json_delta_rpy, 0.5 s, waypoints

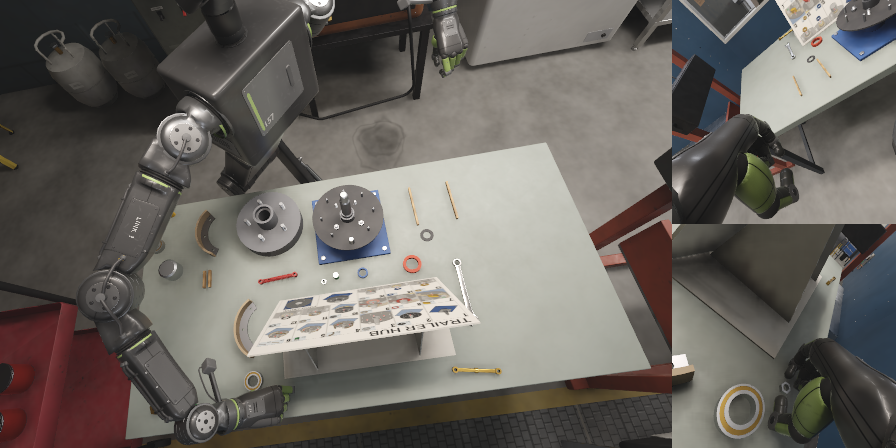R 404 -544 845, -1 1 -100, 69 73 0, 13, tips 17 27 106, 17 66 107, 6 44 74, -10 41 65, -21 38 59. L 317 402 1015, 1 1 -100, -76 65 0, 8, tips 18 -30 106, 18 -63 108, 7 -43 74, -10 -40 66, -22 -39 60. Base. Camera 585 -362 1761, -31 27 -91, 82 56 -11

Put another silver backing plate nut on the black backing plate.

{"right": {"position": {"x": 0.3, "y": -1.0, "z": -1.7}, "rotation": {"roll": 0.0, "pitch": 0.0, "yaw": -2.0}, "grip": 0.06, "thumb": {"thumb_x": 0.0, "thumb_y": 5.0, "thumb_z": 0.0}, "index": {"index_x": 0.0, "index_y": -4.0, "index_z": 1.0}, "middle": {"middle_x": -0.1, "middle_y": 0.3, "middle_z": -0.8}, "ring": {"ring_x": -0.1, "ring_y": 0.0, "ring_z": -0.2}, "little": {"little_x": 0.1, "little_y": 0.4, "little_z": -0.7}}, "left": {"position": {"x": 0.2, "y": -0.2, "z": 0.1}, "thumb": {"thumb_x": 0.0, "thumb_y": -0.1, "thumb_z": 0.0}, "index": {"index_x": 0.4, "index_y": 0.8, "index_z": -0.5}, "middle": {"middle_x": 0.0, "middle_y": 0.0, "middle_z": 0.1}, "ring": {"ring_x": -0.2, "ring_y": -0.1, "ring_z": -0.3}, "little": {"little_x": 0.6, "little_y": 0.0, "little_z": -0.7}}}
